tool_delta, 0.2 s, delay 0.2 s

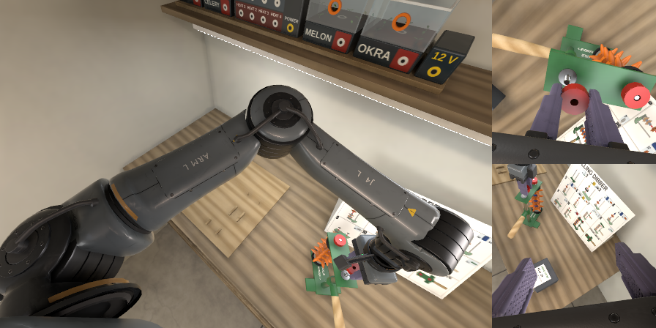R 535 288 -210, -9 69 72, 85 -32 42, 94. L 284 591 111, 0 100 0, 2 0 100, 30. Base. Camera 841, 0 79 61, 100 0 0

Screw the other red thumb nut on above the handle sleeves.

R500500500 L506492503500500500488 B500500500
